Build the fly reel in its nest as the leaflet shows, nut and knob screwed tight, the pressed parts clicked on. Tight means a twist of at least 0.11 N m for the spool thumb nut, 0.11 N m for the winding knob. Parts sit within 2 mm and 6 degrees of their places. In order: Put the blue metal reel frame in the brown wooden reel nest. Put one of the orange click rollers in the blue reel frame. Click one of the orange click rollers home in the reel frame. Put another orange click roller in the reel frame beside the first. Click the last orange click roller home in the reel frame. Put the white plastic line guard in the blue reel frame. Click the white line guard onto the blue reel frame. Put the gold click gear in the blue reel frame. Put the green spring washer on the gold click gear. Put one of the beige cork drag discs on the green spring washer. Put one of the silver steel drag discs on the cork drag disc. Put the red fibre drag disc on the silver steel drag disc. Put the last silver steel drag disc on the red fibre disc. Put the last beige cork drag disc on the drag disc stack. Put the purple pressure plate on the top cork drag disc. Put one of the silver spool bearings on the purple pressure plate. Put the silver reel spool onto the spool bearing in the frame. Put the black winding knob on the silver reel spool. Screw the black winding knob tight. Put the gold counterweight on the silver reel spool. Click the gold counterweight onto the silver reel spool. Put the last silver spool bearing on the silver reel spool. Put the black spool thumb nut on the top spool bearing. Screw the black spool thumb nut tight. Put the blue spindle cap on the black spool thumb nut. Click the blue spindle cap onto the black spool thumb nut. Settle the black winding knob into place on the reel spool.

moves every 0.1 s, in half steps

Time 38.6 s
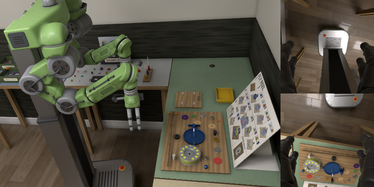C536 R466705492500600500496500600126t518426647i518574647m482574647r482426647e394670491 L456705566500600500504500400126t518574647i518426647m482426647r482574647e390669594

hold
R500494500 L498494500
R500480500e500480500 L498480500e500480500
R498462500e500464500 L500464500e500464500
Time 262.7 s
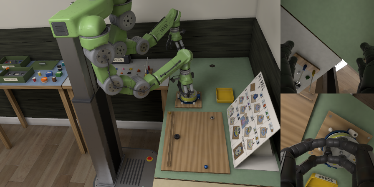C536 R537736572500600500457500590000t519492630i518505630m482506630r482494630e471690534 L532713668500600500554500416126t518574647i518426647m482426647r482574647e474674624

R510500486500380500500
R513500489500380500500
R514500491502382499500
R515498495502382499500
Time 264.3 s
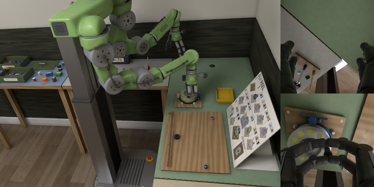C536 R545739574500600500501500400000t519492630i518505630m482507629r482495628e478679537 L532713668500600500554500416126t518574647i518426647m482426647r482574647e474674624

R495526497
R495524497500504500500r500500502
R494522496500518500500m500497501
R495522491498538501500
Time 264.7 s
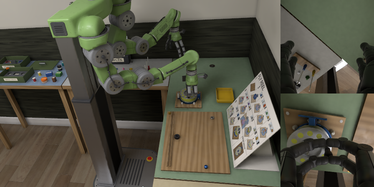C536 R546739574500600501496501400000t519492630i518505630m482508627r482495626e478679537 L532713668500600500554500416126t518574647i518426647m482426647r482574647e474674624

R492522488498562501500
R489522487498578501500
R487520485498586501500
R485520486498590501500
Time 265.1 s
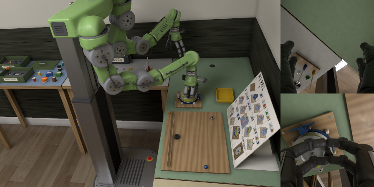C536 R545739572499600501449500414000t519492630i518505630m482508627r482495626e477681536 L532713668500600500554500416126t518574647i518426647m482426647r482574647e474674624

R485520488497590499500
R484520489498588501500
R482520491498588501500
R481520494496590501500
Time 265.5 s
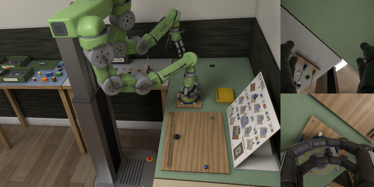C536 R543739570500600502412501453000t519492630i518505630m482508627r482495626e475685534 L532713668500600500554500416126t518574647i518426647m482426647r482574647e474674624

R480520496496590501500m500498502
R478520499496588501500
R479520501496588501500
R480520504497588503500r500499502
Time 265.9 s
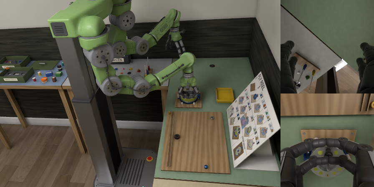C536 R540739569501600502402501522000t519492630i518505630m482507627r482495626e472688533 L532713668500600500554500416126t518574647i518426647m482426647r482574647e474674624

R481520506497590503500
R484520508497590503500r500500503
R484520509495588504500r500500503
R487520511496588506500m500500503
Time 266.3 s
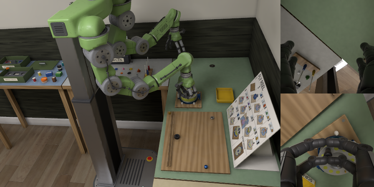C536 R537739571501600502434500575000t519492630i518505630m482506626r482493626e471691533 L532713668500600500554500416126t518574647i518426647m482426647r482574647e474674624

R487520513497588505500t500501499
R489520512497588503500m500501503
R492520513497588505500
R494520513497586505500
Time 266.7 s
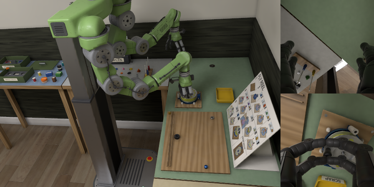C536 R536739573502600501483499599000t519492630i518505630m482505626r482493626e470692534 L532713668500600500554500416126t518574647i518426647m482426647r482574647e474674624

R495520510497572505500r500501503
R494518508497552505500
R493512504497528505500m500502503r500500503
R494506500
